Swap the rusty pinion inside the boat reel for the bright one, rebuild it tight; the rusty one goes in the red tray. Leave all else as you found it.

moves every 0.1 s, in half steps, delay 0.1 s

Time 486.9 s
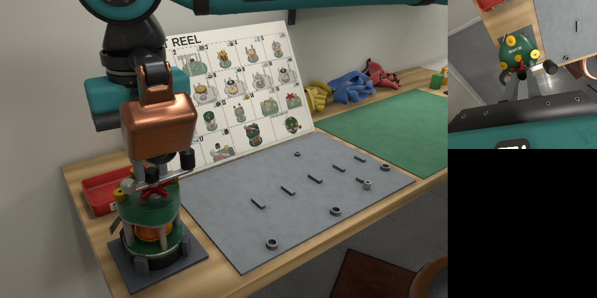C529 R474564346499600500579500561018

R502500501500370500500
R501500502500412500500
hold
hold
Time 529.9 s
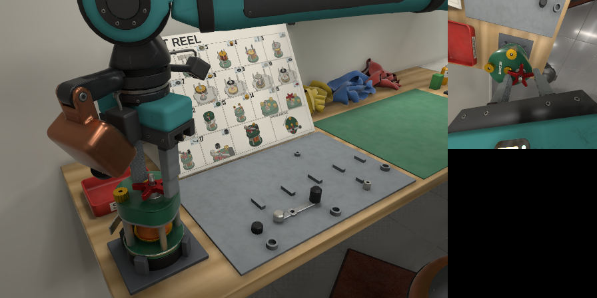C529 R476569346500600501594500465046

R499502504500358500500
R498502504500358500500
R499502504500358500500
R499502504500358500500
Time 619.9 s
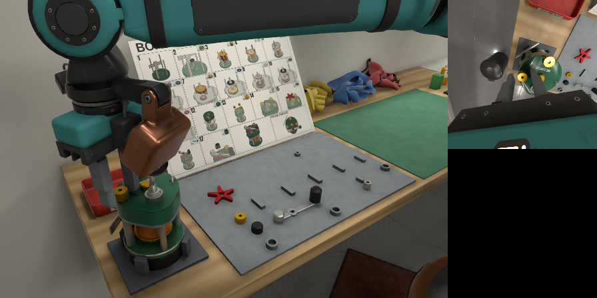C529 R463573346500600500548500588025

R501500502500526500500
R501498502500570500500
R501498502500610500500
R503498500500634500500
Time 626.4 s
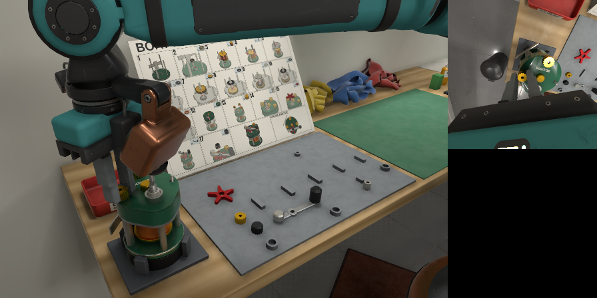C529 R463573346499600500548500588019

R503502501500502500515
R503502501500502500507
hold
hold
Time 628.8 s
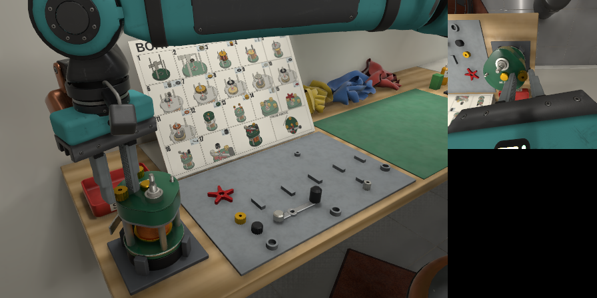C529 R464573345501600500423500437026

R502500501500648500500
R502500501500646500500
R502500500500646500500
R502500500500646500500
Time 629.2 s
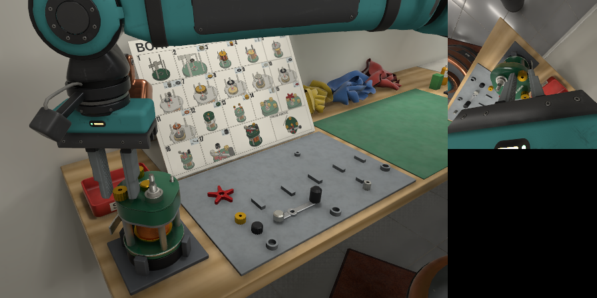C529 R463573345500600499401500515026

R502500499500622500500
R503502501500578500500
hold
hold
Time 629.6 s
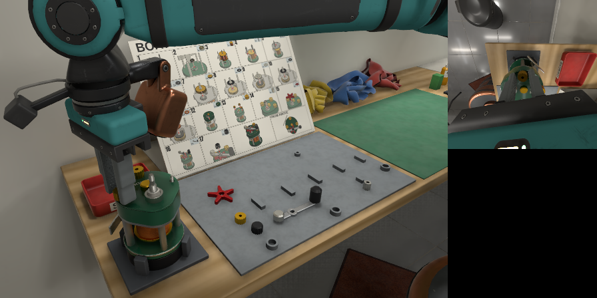C529 R463573345500600500429500570026

hold
hold
R501498501500500500488
hold
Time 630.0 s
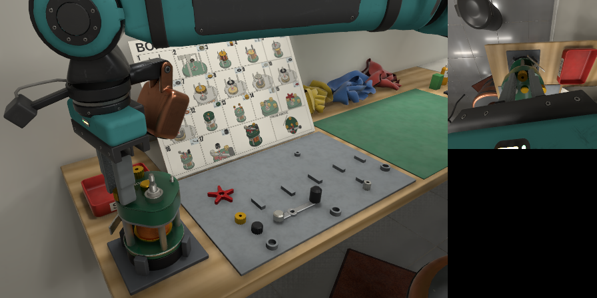C529 R463573345500600499431500572024

hold
hold
R503498500500492500495
R501498501500454500500
R501498501500408500500
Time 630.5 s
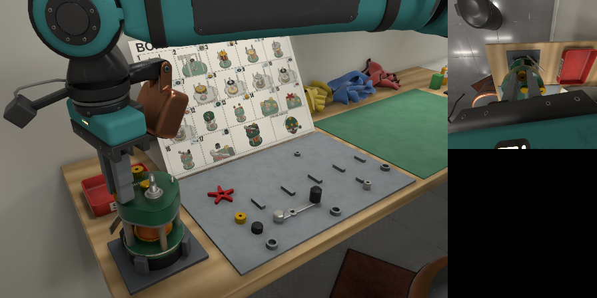C529 R463573346500600500426500567019

R501498501500374500500
R501500502500360500500
R503500501500354500500
R502500502498354500500
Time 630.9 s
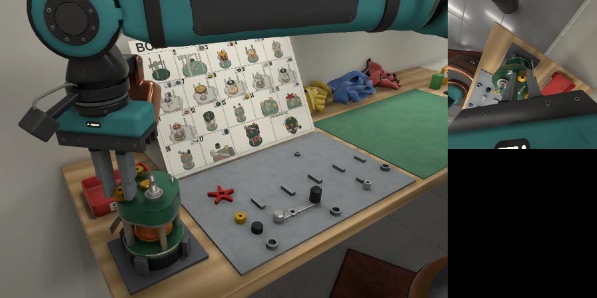C529 R463573345501600500401501510018

R504500500498354500500
R504500501500354500500
R504500500499352502500
R504500501499352502500
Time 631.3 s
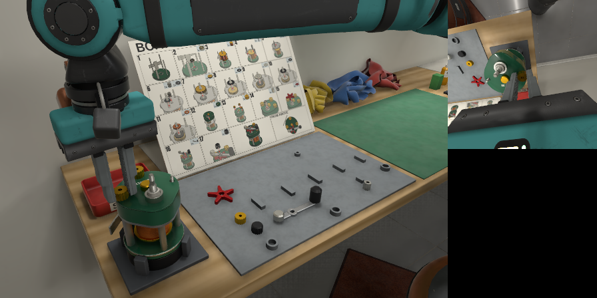C529 R464573345501600500425501433018

R504500502500352500500
R503500501500354500500
R503500501500354500500
R502500502500354500500
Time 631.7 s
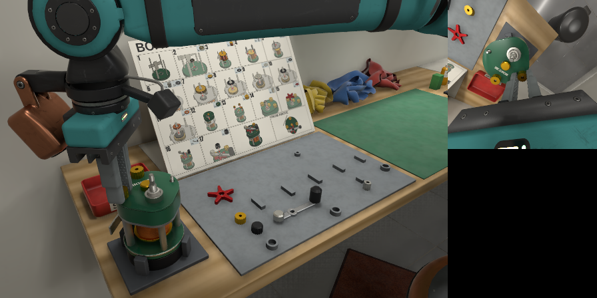C529 R464573346500600501500501400018

R502500502500352500500
R501500503500352500500
R501500503500352500500
R501498501500354500500
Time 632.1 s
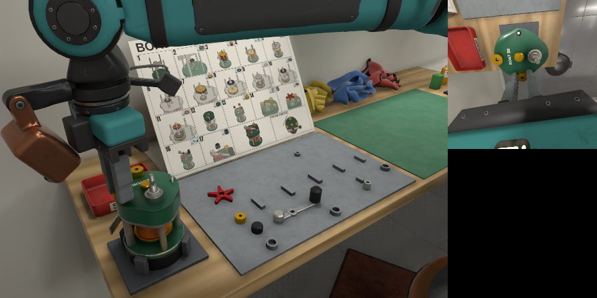C529 R464573346500600501574501433018

R501498502500354500500
R501498502500354500500
R502498502500352500500
R502498502500352500500
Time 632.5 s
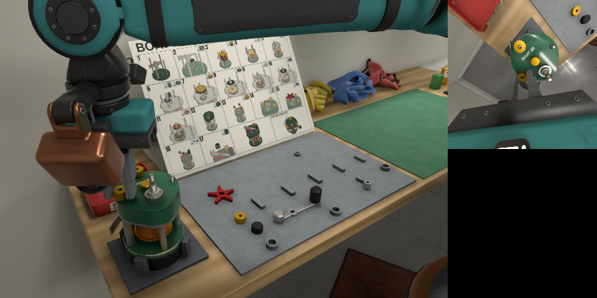C529 R463573346500600500598500520018

R502498502500352500500
R501498503502354501500
R502498501502354501500
R501500501501360501500
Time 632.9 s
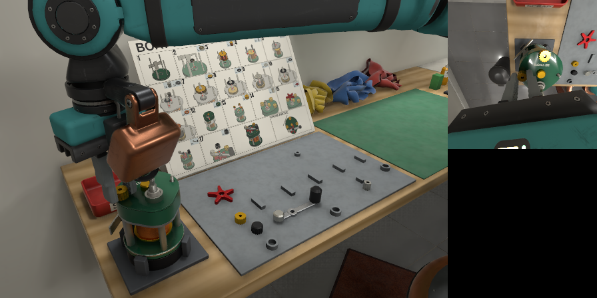C529 R463573346500600500560500580018

R503500501500398500500
hold
R502500502
hold
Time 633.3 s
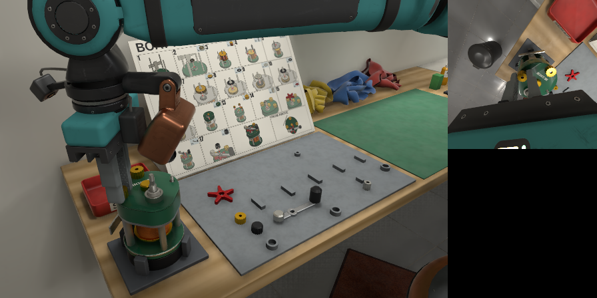C529 R463573346500600500510500599018

hold
hold
R502494502
R502488502
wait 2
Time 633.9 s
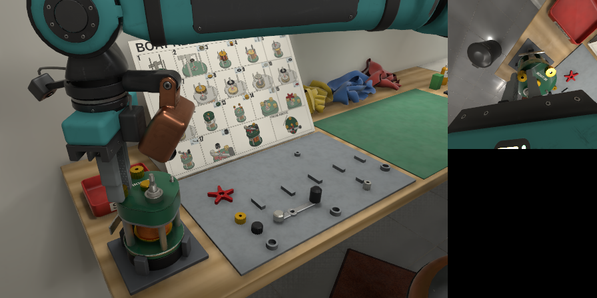C529 R463572346500600500509500600018

R502498502
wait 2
R502488502
R502476502
R502456502
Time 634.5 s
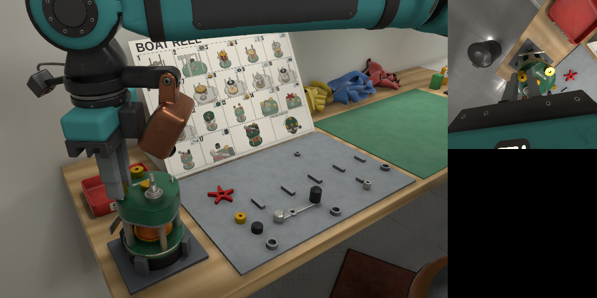C529 R463571346500600500509500600018

R502442504
R513444511500508500500
R526454520500516500500
R552472537500532500500
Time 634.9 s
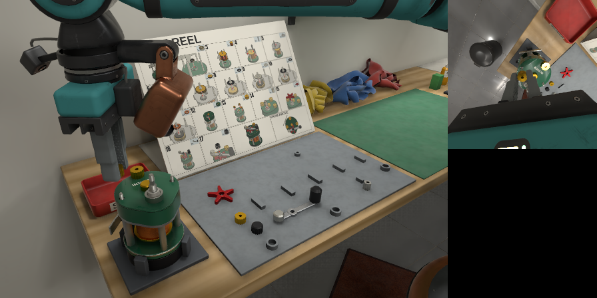C529 R463563347500600500510500599018

R575486551500548500500
R595496567500562500500
R608500576500572500500
R613506579500576500500
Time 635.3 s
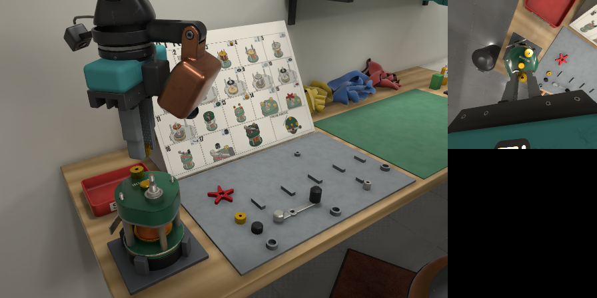C529 R473560354499600500533500594018

R615512579500576500500
R604530572500568500500
R589552565500560500500
R567582553501546499500
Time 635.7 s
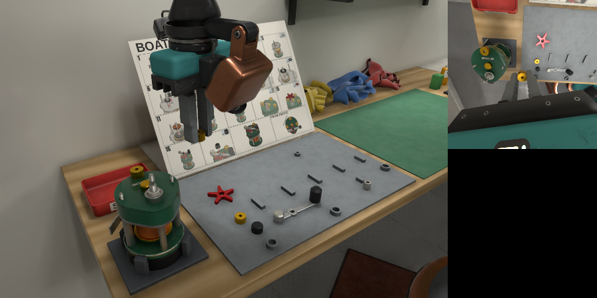C529 R493562368499600500572501570018

R549606538501534499500
R533624523500520500500
R522634511500510500500
R514630504
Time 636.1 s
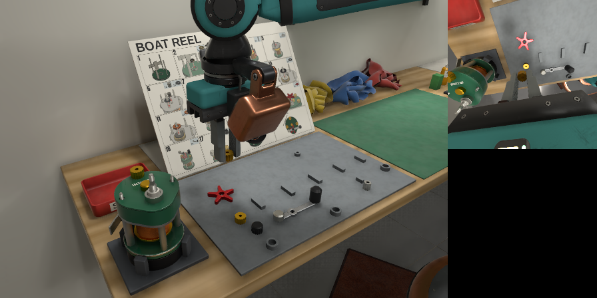C529 R500577374500600500583500555018

R507620500
R504594500
R503568499
R502546501
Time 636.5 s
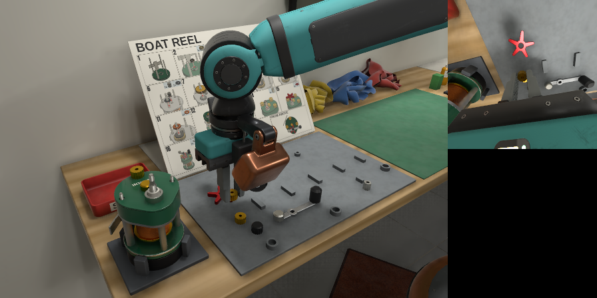C529 R501597374500600501584500554018

R502534501
R502522501
hold
hold
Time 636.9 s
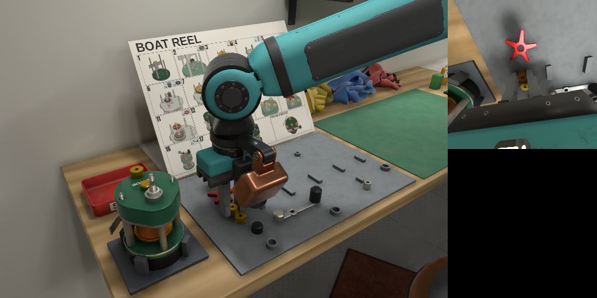C529 R501603374500600500584500554018

hold
hold
R502500501500500500514
R502500501500500500511
hold
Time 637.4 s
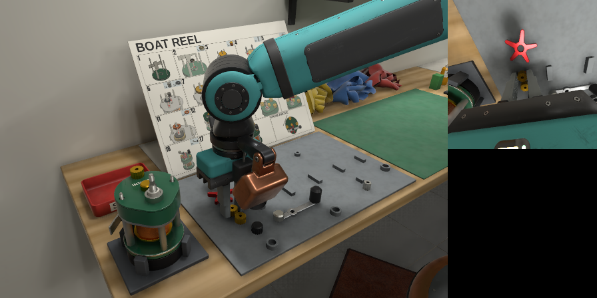C529 R501604374500600500584500554032

hold
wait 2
R504484500
R503464502
R503428502
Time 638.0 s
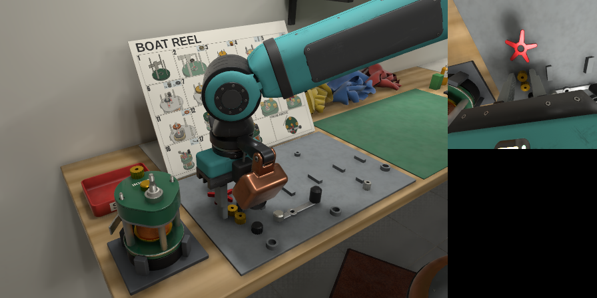C529 R501603374500600500584500554029

R501400506
R498376503500502500500
R496364500500506500500
R492364497500524500500
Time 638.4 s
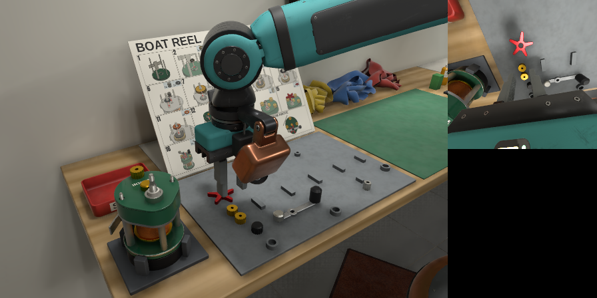C529 R501586374500600500584500554029

R492374495500546500500
R483394493500576500500
R477416488500602500500
R472444490500622500500
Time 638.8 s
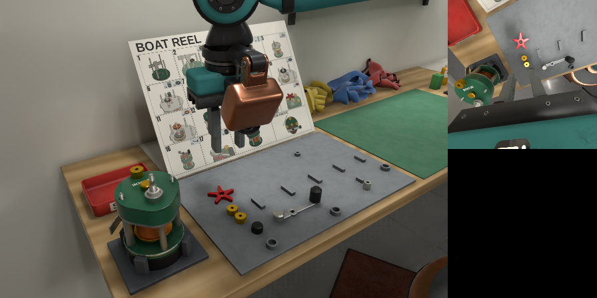C529 R499566373500600501596500528029

R471466490500632500500
R470484489500636500500
R469492487500638502500
R468496484501638502500
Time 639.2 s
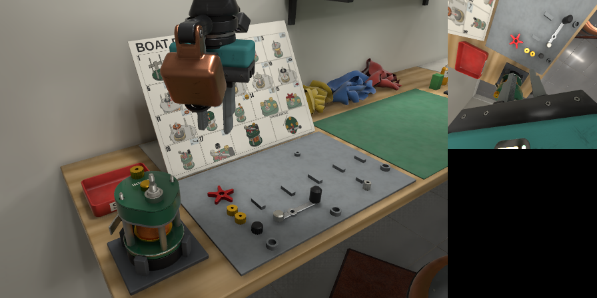C529 R495560372501600501594500465029

R467498485501638502500
R466500488500638500500
R468502489499640502500
R467502490499640502500
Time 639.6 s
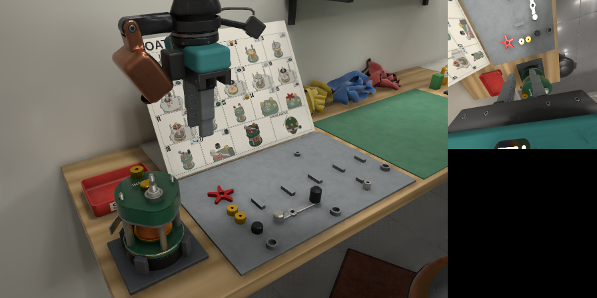C529 R489560368501600501532500405029

R468502488500640502500
R468498489500638500500
R468498489500638500500
R468500489500638500500
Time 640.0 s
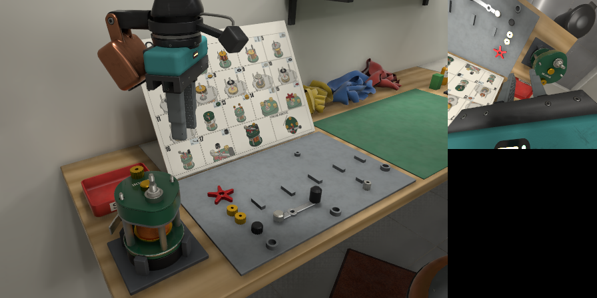C529 R483560366501600500455500411029

R468498487500640500500
R471498486500640500500
R469500485500640500500
R469500486500638500500
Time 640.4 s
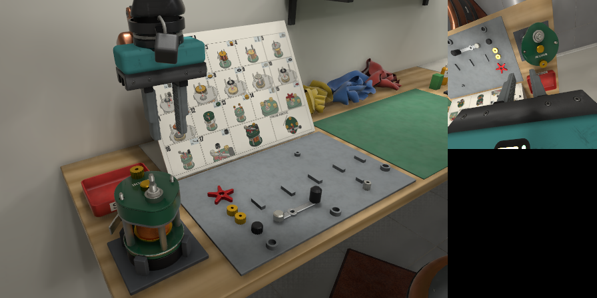C529 R478559364500600499408500460029

R468500487500638500500
R468500487500638500500
R470500489500638500500
R470500490500636500500
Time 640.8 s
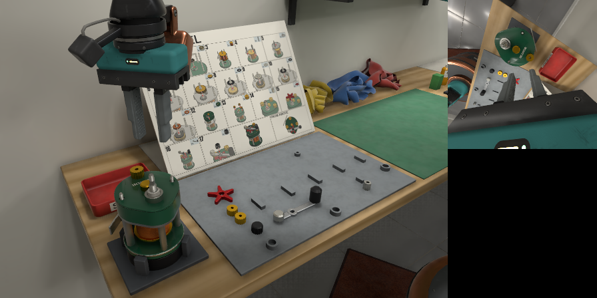C529 R471559361500600499411500545029

R470502491500628500500
R476514492500602500500
R485530494500572500500
R494544499500540500500
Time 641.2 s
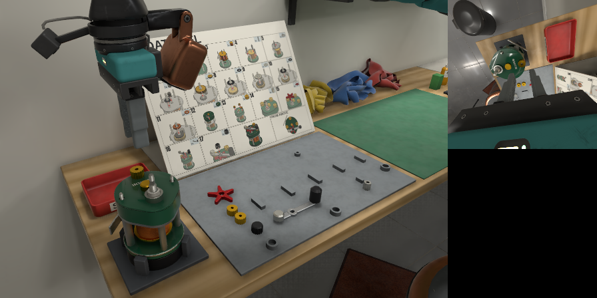C529 R466560360500600500454500589029

R500548500
R504544501
R502540501
R502536501
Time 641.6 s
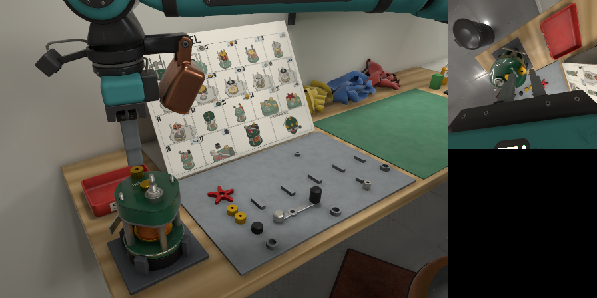C529 R465568360500600500470500596029

R502532501
R502522501
hold
hold
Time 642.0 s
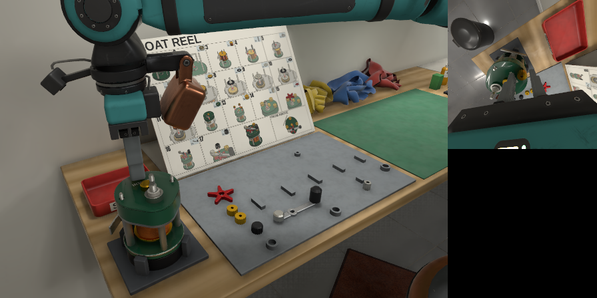C529 R465573360500600500470500596029

hold
hold
R504500501500500500470
hold
hold
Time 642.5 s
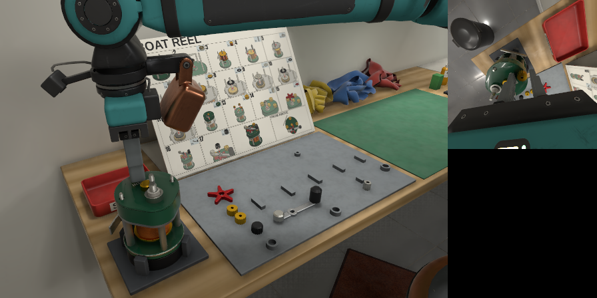C529 R465573360500600500470500595025

R501500503
R501500503499476502500
R501500503500432500500
R501502503500390500500
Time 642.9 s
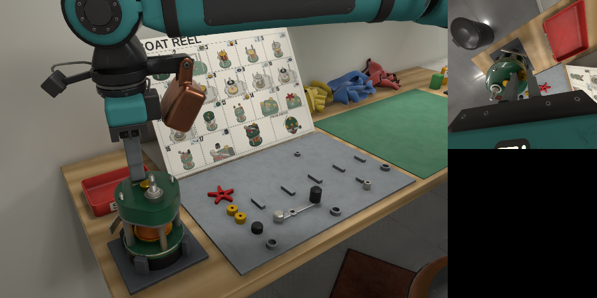C529 R465573360500600500468500595018

R501502503500364500500
R501502503500354500500
R501502501500352500500
R501502502500352500500
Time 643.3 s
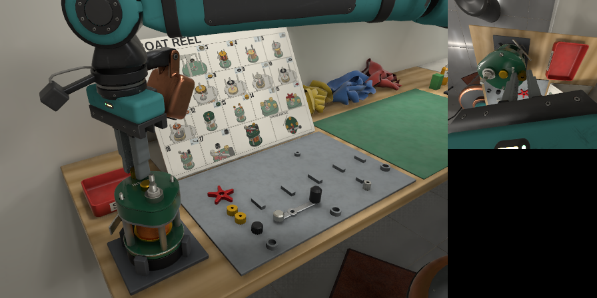C529 R465573359500600500416500555018

R501502502500352500500
R502504502500352500500
R502504504500352500500
R501504502500352500500
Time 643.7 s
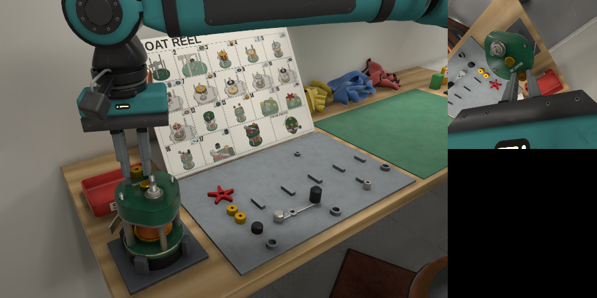C529 R466573359500600500403500475018

R501504503500352500500
R502504501500352500500
R501504502500352500500
R501504502500352500500
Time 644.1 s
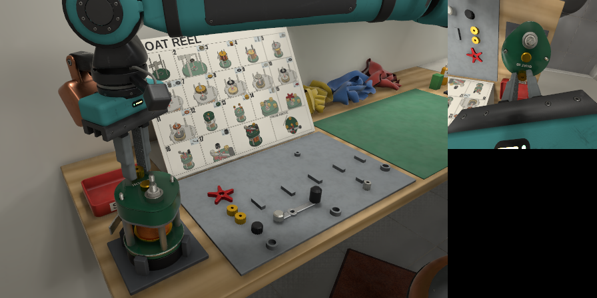C529 R466573359500600500463500407018

R501502502500352500500
R502502502500352500500
R502502502500352500500
R501502503500352500500
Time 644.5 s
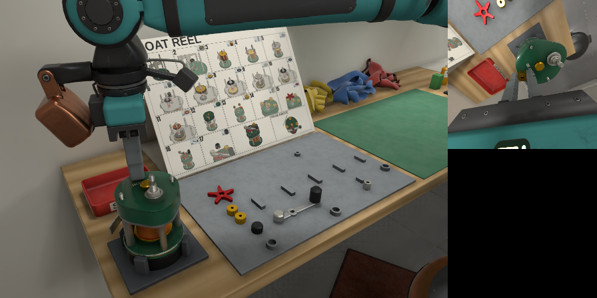C529 R466573360500600500544500410018

R501502503500352500500
R501502501500352500500
R501504502500352500500
R503504501500354500500
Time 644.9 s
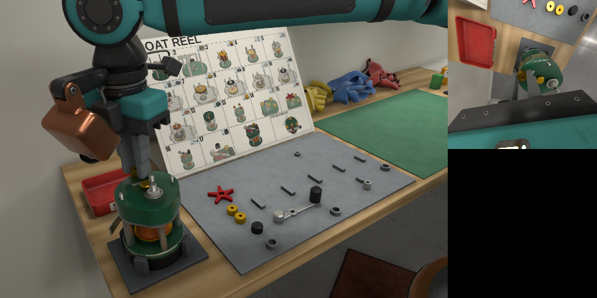C529 R466573360500600500593500463018

R502504502500354500500
R502504502500352500500
R502504500500352500500
R502504501500378500500
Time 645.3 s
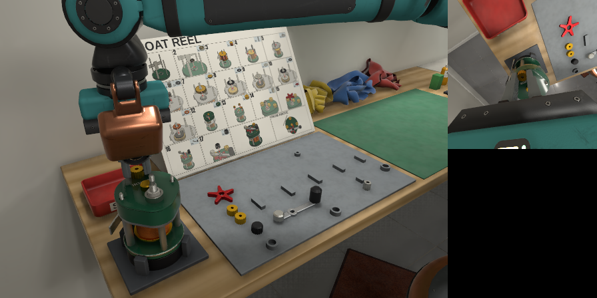C529 R466573360500600500590500543018

R502504501500422500500
hold
hold
hold
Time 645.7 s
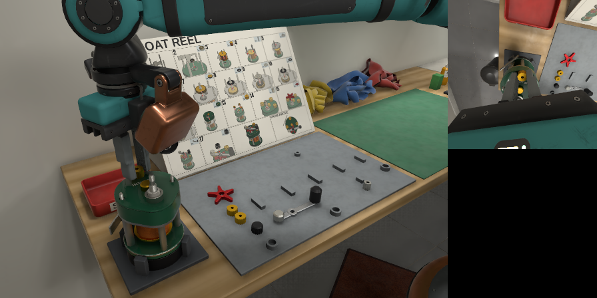C529 R465573360499600500556500583018

hold
R503504501500500500514
R503504501500500500508
R503500501500508500500
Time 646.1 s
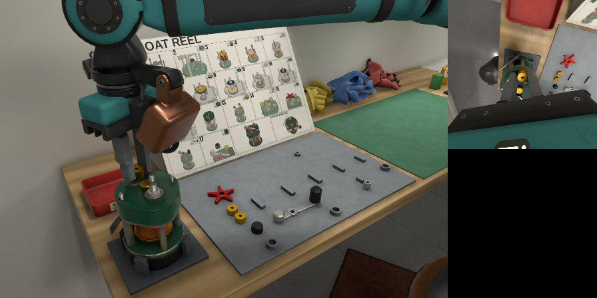C529 R465573360500600500554500584032

R503496501500546500500
R503498501500590500500
R503500500500624500500
R504500501500640500500
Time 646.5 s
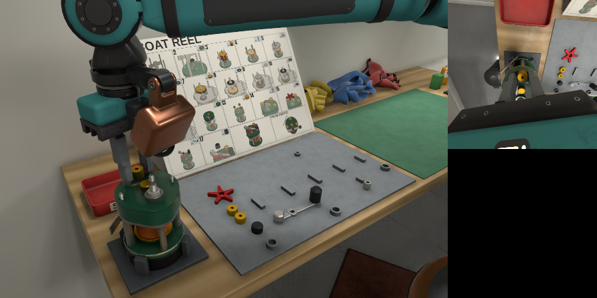C529 R465573360500600500570500571026

R503500502500644500500
R504500502499646502500
R504500503500646502500
R504500502500646502500
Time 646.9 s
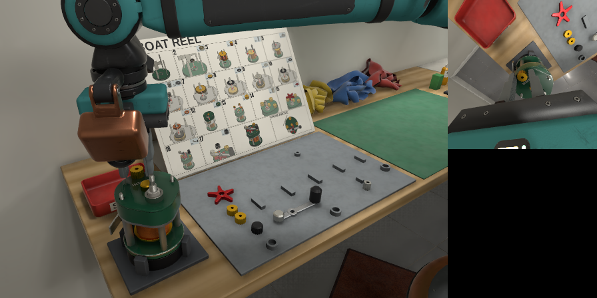C529 R466573360500600500600500499026

R502500502500646500500
R503500501500648500500
R501500502500648500500
R501500501500646500500
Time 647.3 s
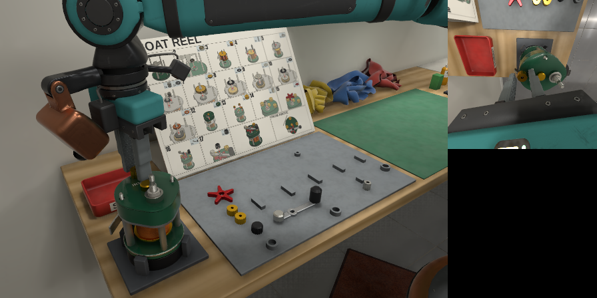C529 R466573360501600500558500419026

R502500501500646500500
R502500501500646500500
R502498500500646500500
R502498502500646502500
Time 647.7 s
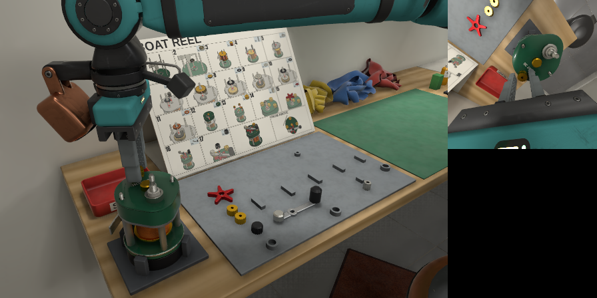C529 R466573359501600500490500401026

R503498501501646502500
R503500501500646500500
R503500500500646500500
R504500501501646498500
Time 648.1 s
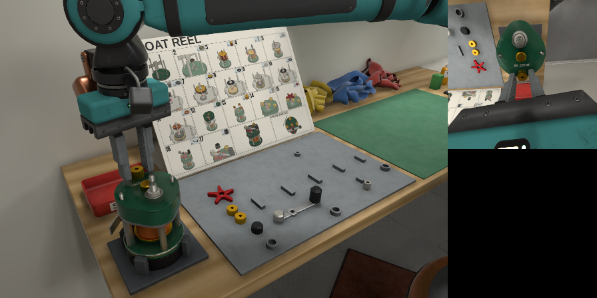C529 R466573359500600499414500449026

R504500502501646498500
R504502501500648500500
R502502500500648500500
R502502502500640500500
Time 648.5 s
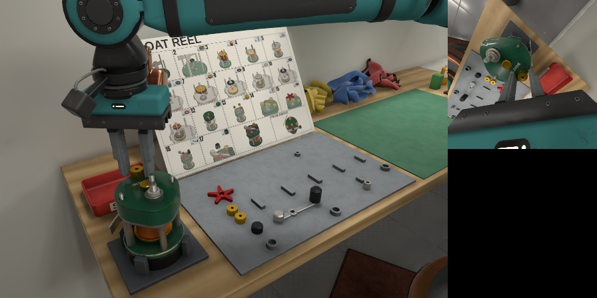C529 R466573359500600500402500519026

R503500501500600500500
hold
R501500501500520500500
hold
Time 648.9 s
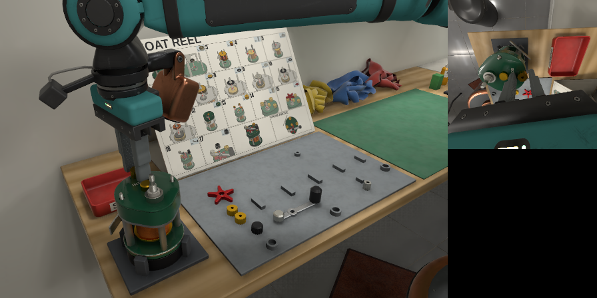C529 R465573359500600500432500573026

hold
hold
R504500501500500500488
hold
